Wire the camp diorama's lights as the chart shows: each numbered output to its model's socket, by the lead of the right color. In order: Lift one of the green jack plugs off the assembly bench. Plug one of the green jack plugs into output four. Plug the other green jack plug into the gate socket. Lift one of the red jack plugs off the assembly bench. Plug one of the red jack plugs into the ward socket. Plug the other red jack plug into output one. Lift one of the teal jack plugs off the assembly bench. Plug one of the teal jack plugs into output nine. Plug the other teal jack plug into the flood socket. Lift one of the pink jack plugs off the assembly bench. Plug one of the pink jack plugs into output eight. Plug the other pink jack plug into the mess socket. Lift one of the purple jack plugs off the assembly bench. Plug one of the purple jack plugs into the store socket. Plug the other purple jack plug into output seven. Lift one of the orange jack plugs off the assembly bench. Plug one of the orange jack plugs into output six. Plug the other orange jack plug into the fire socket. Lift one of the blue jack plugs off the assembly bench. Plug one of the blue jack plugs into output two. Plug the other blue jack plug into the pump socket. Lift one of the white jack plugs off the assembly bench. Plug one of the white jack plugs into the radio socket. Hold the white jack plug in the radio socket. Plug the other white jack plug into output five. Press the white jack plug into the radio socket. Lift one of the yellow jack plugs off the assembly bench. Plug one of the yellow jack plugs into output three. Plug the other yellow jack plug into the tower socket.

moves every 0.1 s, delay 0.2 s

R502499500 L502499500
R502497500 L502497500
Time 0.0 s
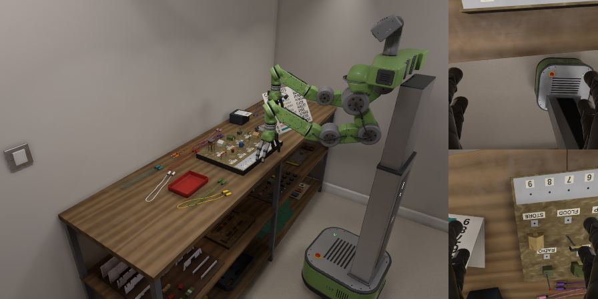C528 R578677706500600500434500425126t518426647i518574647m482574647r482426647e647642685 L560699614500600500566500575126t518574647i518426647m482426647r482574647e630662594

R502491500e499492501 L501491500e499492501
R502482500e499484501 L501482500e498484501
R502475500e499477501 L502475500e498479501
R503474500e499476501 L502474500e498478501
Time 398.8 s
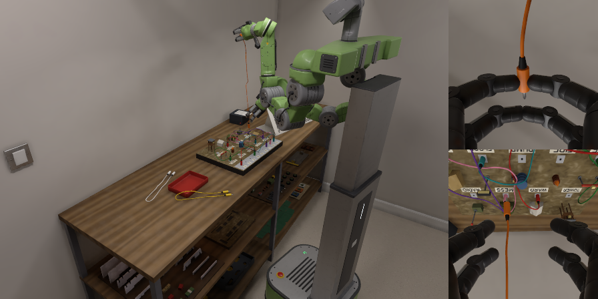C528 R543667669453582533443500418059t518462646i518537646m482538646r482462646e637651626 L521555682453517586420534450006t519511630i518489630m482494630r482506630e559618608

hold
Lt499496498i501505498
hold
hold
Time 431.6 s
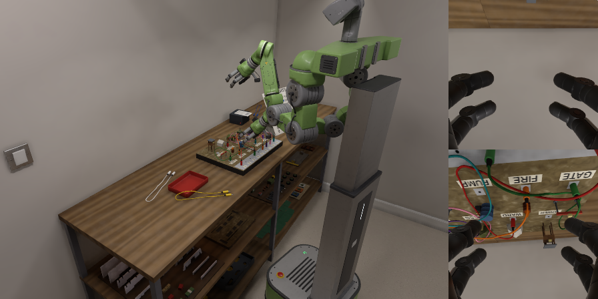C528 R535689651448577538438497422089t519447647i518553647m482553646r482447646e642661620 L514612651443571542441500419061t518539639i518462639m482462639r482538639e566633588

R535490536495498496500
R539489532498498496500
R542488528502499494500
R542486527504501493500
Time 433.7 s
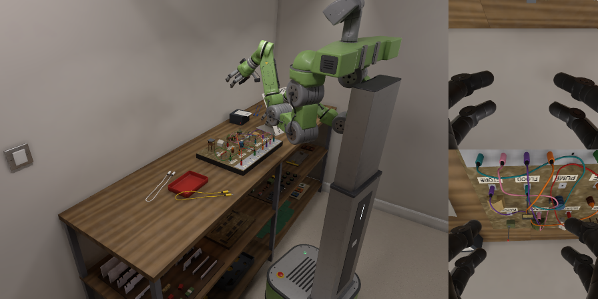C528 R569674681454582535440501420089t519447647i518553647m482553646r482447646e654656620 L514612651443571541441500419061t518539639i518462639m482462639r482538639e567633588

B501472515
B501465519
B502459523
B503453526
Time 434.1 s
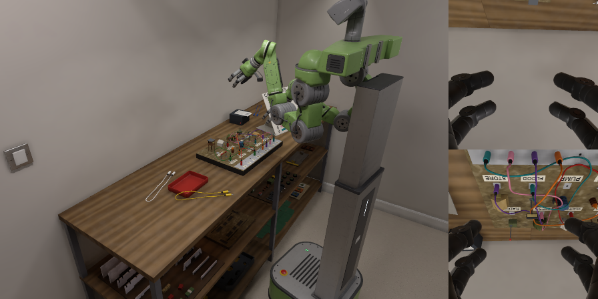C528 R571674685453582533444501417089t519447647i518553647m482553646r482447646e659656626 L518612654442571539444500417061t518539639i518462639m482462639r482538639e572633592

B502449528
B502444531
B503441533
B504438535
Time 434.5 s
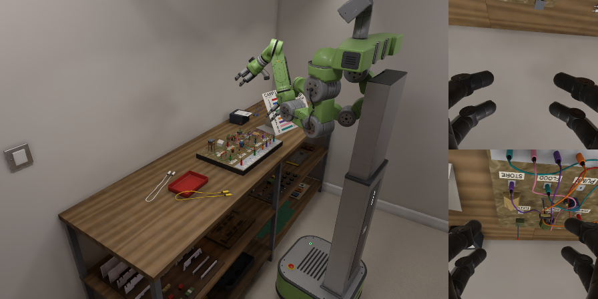C528 R576674695450582529450501413089t519447647i518553647m482553646r482447646e668656642 L526612660439571534451500413061t518539639i518462639m482462639r482538639e584633602

B504437535
B503436536
B503437535
B503437535
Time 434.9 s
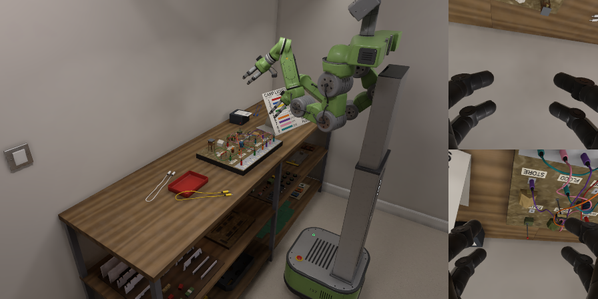C528 R582674709447582524460501408089t519447647i518553647m482553646r482447646e678656665 L536612668436571528460500408061t518539639i518462639m482462639r482538639e599633616

B503439534
B503441533
B503445531
B503449529
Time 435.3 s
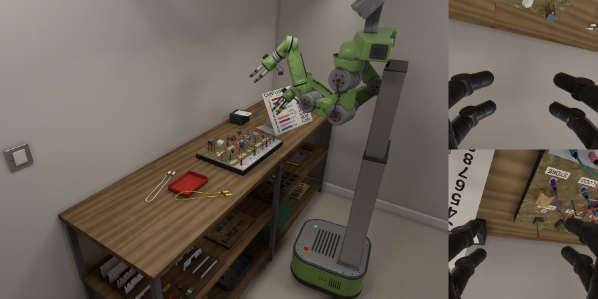C528 R586674723445582518470500405089t519447647i518553647m482553646r482447646e686656690 L544612678433571521470500405061t518539639i518462639m482462639r482538639e613633632

B502454526
B502460522
B501465519
B501472515
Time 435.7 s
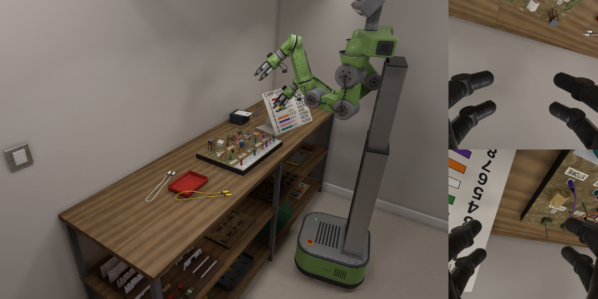C528 R588675735444582513478500403089t519447647i518553647m482553646r482447646e691656710 L550612686432571515478500402061t518539639i518462639m482462639r482538639e622633647

B501479512
B501487508
B500494504
B498496502
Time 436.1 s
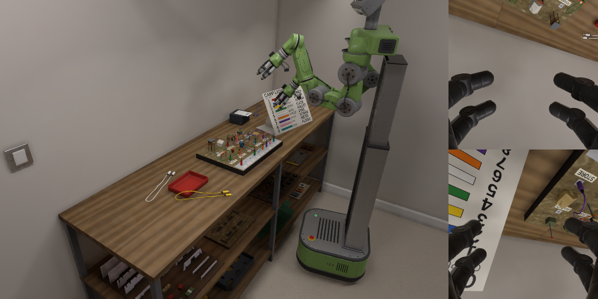C528 R589674740443582511482500402089t519447647i518553647m482553646r482447646e693656722 L553612690431571512482500402061t518539639i518462639m482462639r482538639e627633655

B496491505
B492483510
L505498503500500501500 B489475515
B485467520
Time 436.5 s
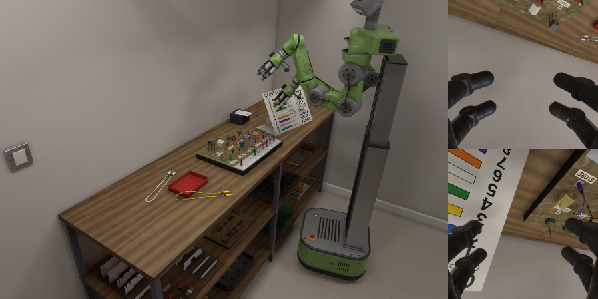C528 R589674740443582510483501401089t519447647i518553647m482553646r482447646e694656725 L554613689431571512484500401061t518539639i518462639m482462639r482538639e630633657

R504499505 B483460524
B480455527
B478450530
B477445533
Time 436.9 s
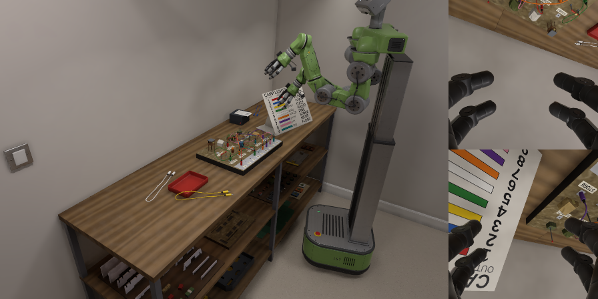C528 R597674747443582507489501401089t519447647i518553647m482553646r482447646e701656735 L565612693430571507490500401061t518539639i518462639m482462639r482538639e641633664

B476441535
B474439537
B473437538
B473437538
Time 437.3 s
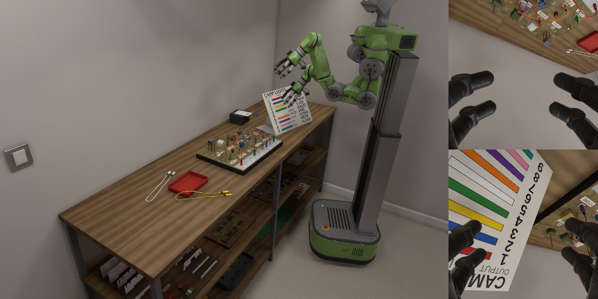C528 R607674755442582501500501400089t519447647i518553647m482553646r482447646e711656754 L581612699430571500500500400061t518539639i518462639m482462639r482538639e658633677

B474437538
B474438537
B475440536
B477444534
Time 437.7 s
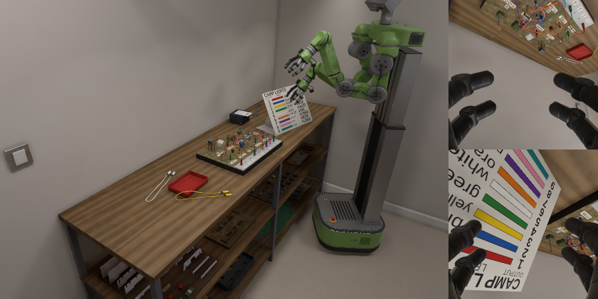C528 R618674767442582494511500401089t519447647i518553647m482553646r482447646e721656777 L599612709430571492512500401061t518539639i518462639m482462639r482538639e677633695

B479449531
B480455527
B482460524
B485467520
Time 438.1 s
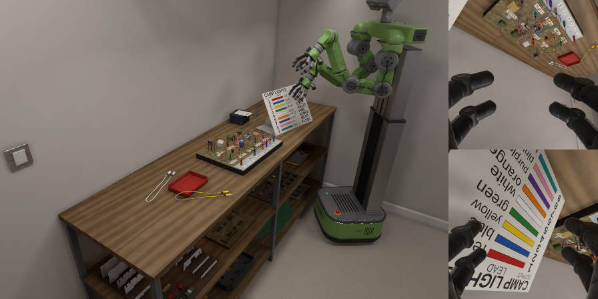C528 R626674779443582488521500402089t519447647i518553647m482553646r482447646e728656799 L612612718431571485521500402061t518539639i518462639m482462639r482538639e692633713

B489474516
B492482511
B495489507
hold
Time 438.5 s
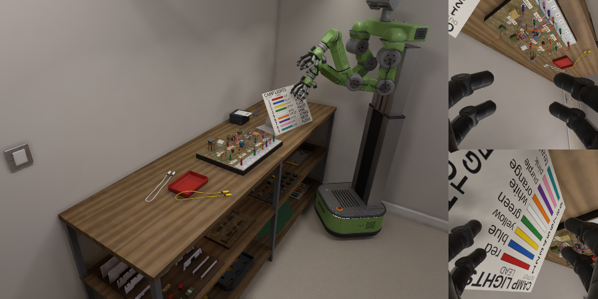C528 R630674785444582485526500403089t519447647i518553647m482553646r482447646e731656813 L620612724432571481527500404061t518539639i518462639m482462639r482538639e701633724

L500500497
hold
hold
hold
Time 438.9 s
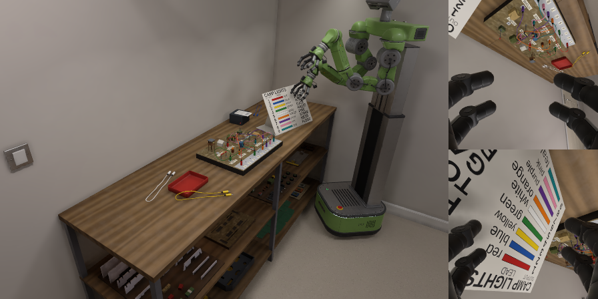C528 R630674785444582485527500404089t519447647i518553647m482553646r482447646e731656815 L620612724432571480528500404061t518539639i518462639m482462639r482538639e702633727

hold
hold
hold
hold
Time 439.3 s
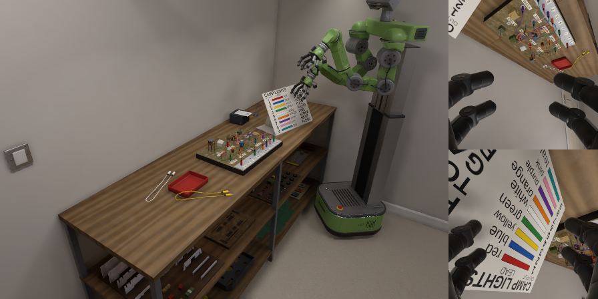C528 R630674785444582485527500404089t519447647i518553647m482553646r482447646e731656815 L620612724432571481528500404061t518539639i518462639m482462639r482538639e703633727

R489482496497499505500t500505500i500498500m500498500r500502500
R478464494494498509500t500508500i500495500m500494500r500506500
R474456496493498511500t500507500
R474457499494498512500t500502500i500495500m500494500r500506500
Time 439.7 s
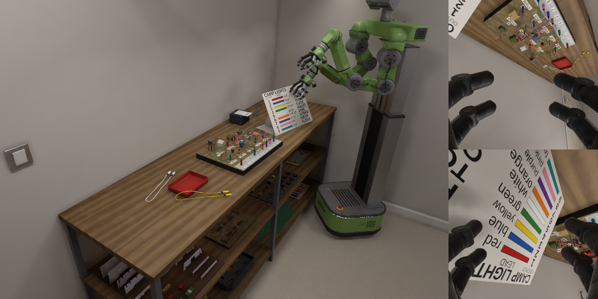C528 R627669784441578482528499404086t519450647i518552647m482552646r482448646e730656815 L620612724432571481528500404061t518539639i518462639m482462639r482538639e702633727

R474457506495499512500i500495500m500494500r500506500
R474459513495500511500i500495500m500495500r500506500
R474465522497501510500t500501500i500495500m500495500r500505500
R474472530498503509500t500503500i500495500m500495500r500505500
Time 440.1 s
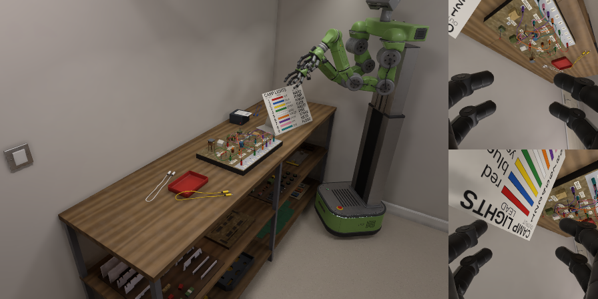C528 R614651785429566474531495405076t519454647i518546646m482545646r482455646e721654813 L620612724432571481528500404061t518539639i518462639m482462639r482538639e702633727

R477482538500506506500t500504500i500495500m500495500r500505500
R480493544501507503500t500504500i500495500m500495500r500505500
R484505547502507500500t500505500i500495500m500495500r500505500
R487513547502508498500t500505500i500495500m500495500r500505500
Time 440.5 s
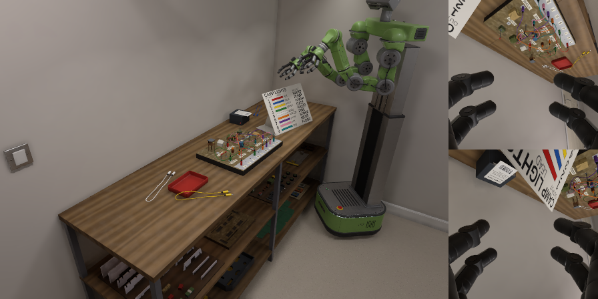C528 R604641797422558476527496404069t519456647i518541646m482540646r482460646e713652815 L620612724432571481528500404061t518539639i518462639m482462639r482538639e703633727

R490519545502508496500t500505500i500495500m500495500r500505500
R493523544502508495500t500505500i500495500m500495500r500505500
R495527543502507495500t500505500i500495500m500495500r500505500
R497529541501507495500t500505500i500495500m500495500r500505500
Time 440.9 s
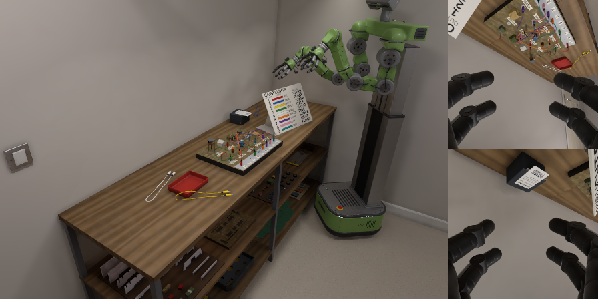C528 R597647819423562486516498401056t518462647i518535647m482534646r482466646e709651818 L620612724432571481528500404061t518539639i518462639m482462639r482538639e703633727

R499531540501507494500t500505500i500495500m500495500r500505500
R501533539501506493500t500505500i500495500m500495500r500505500
R502534538500506494500t500505500i500495500m500495500r500505500
R503535536500506494500t500505500i500495500m500495500r500504500
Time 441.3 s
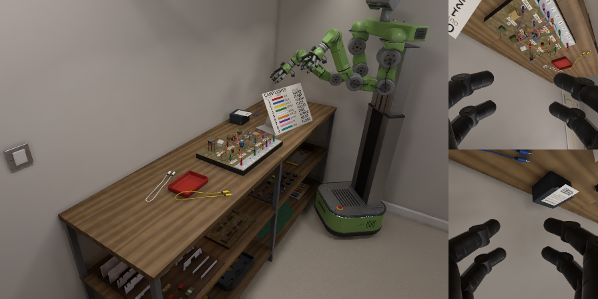C528 R595660838427568494506498400045t518468647i518530647m482528646r482472646e707653822 L620612724432571481528500404061t518539639i518462639m482462639r482538639e703633727

R504537534500505494500t500505500i500495500m500495500r500504500
R504537533500504494500t500505500i500495500m500495500r500504500
R504539533500504494500t500505500i500495500m500495500r500504500
R504539532499504495500t500505500i500495500m500495500r500504500
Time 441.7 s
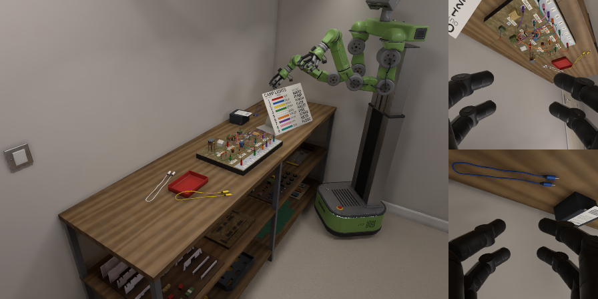C528 R596677854434575499499497400033t518475647i518524647m482523646r482477646e705654826 L620612724432571481528500404061t518539639i518462639m482462639r482538639e703633727

R503540531499504496500t500505500i500495500m500495500r500504500
R501540530500503497500t500505500i500495500m500495500r500504500
R497539530500502499500t500505500i500495500m500495500r500504500
R492537531501502501500t500505500i500495500m500495500r500504500
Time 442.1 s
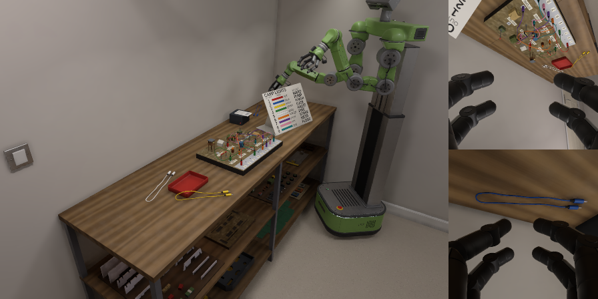C528 R597694868440580500493496400021t518481647i518518647m482517646r482482646e702656831 L620612725432571481528500404061t518539639i518462639m482462639r482538639e703633727

R483531531503501503500t500505500i500495500m500495500r500504500
R477523529505500506500t500505500i500495500r500504500
R483511518r500504500
R494502505503501502500t500503499i500496499m500496499r500504499
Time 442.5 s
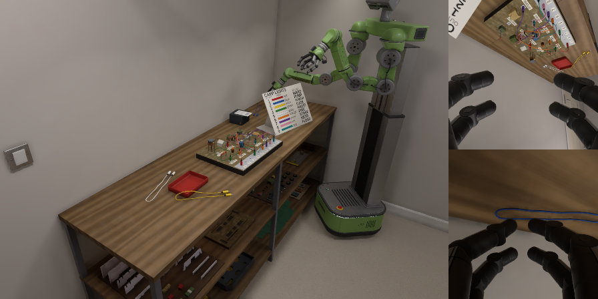C528 R591709882438579502492497400009t519487647i518513647m482512646r482486646e696657838 L620612725432571481528500404061t518539639i518462639m482462639r482538639e703633727

Rt500506497i500491496m500490496r500509496
Rt500501500i500499500m500499500r500501500
Rt500499501i500502501m500503501
R501499499r500498502
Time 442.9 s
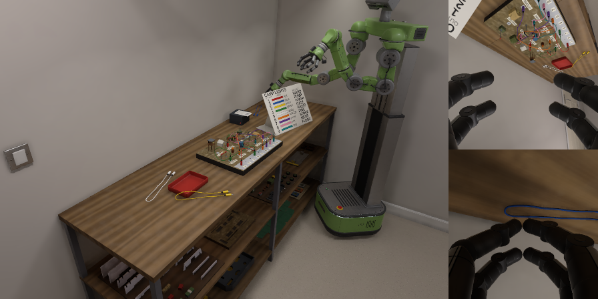C528 R588712885436577505492500400000t519492645i518506645m482506645r482492645e693657840 L620612725432571480528500404061t518539639i518462639m482462639r482538639e703633727

R500500499
hold
hold
hold
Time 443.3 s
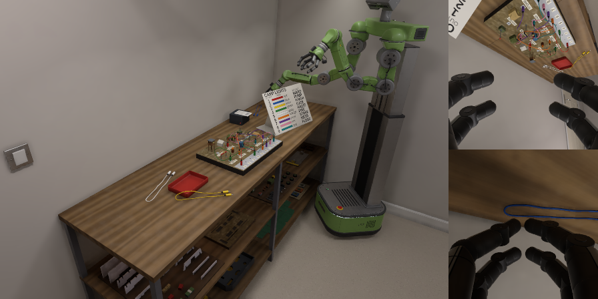C528 R588712885436577505492500400003t519490647i518509646m482510646r482490647e693657840 L620612725432571480528500404061t518539639i518462639m482462639r482538639e703633727

hold
R481510500
R463522501499500500500
R466523501
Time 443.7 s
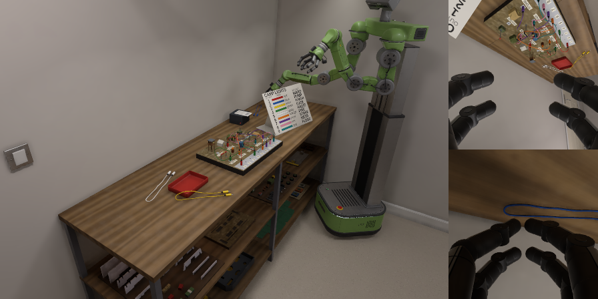C528 R587712885436577506492500400003t519490647i518509646m482510646r482490647e693657840 L620612724432571480528500404061t518539639i518462639m482462639r482538639e703633727

R481519501
R493515500
R500511500
R503505499
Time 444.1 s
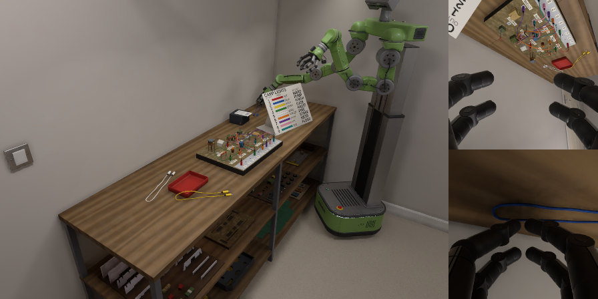C528 R574722885436577504492499400003t519490647i518510646m482510646r482490647e679649846 L619613725432571480528500404061t518539639i518462639m482462639r482538639e703633727

hold
hold
hold
R503500502t500499500
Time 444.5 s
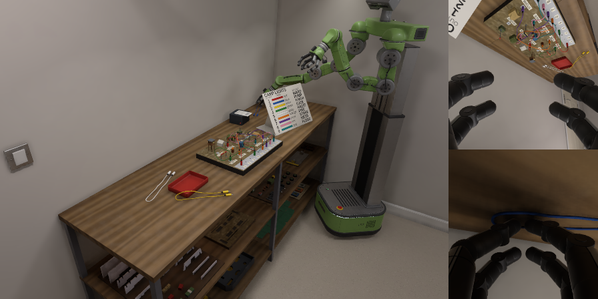C528 R574724885436577505492499400003t518490646i518510646m482510646r482490647e677648847 L621612724432571480528500404061t518539639i518462639m482462639r482538639e703633727

R505500505i500501500
R508500508
R511500509
R513500509
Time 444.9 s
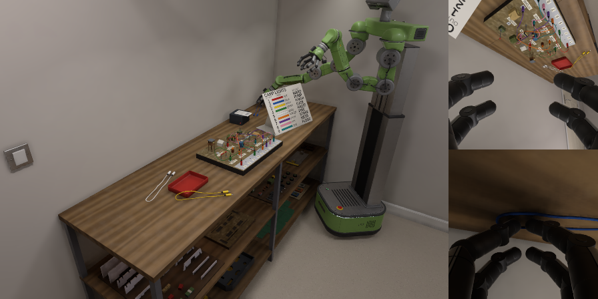C528 R575724887436577505492499400004t518490646i518510647m482510646r482490647e677648847 L620612724432571480528500404061t518539639i518462639m482462639r482538639e703633727

R515500509
R517500507
R519500506t500499501i500499500
R521500507
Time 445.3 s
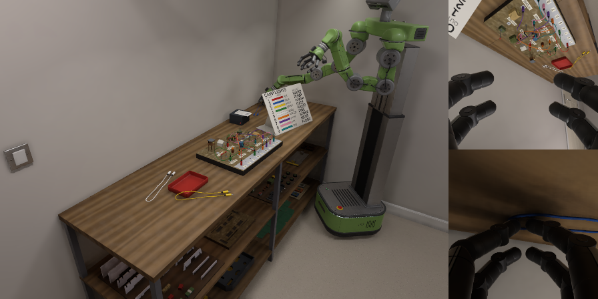C528 R579724891436577505492499400004t518490646i518511646m482510646r482490647e681650848 L620612725432571480528500404061t518539639i518462639m482462639r482538639e703633727

R519500506i500499501
R513500504
hold
Rt501500500
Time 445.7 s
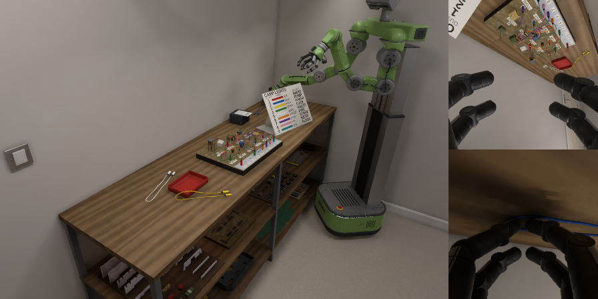C528 R587724894436577505492499400004t518490647i518510647m482510646r482490647e687654847 L620612724432571480528500404061t518539639i518462639m482462639r482538639e703633727

hold
R503501499
R513501501500503500500i500500499
R524501502500506500500
R530500502500508500500
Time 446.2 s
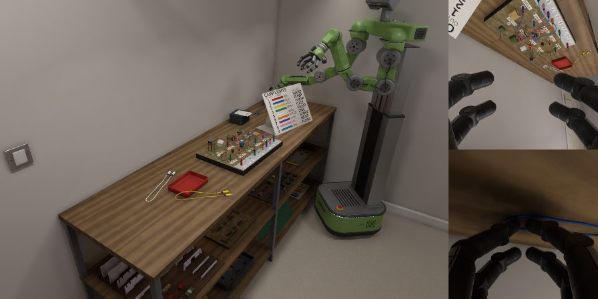C528 R588724894436577505491499400004t519490647i518510647m482510646r482490647e688655847 L620612724432571480528500404061t518539639i518462639m482462639r482538639e703633727

R530500502500508500500t500499500
R529500503500508500500
R528500504500508500500
R529499503500508500500
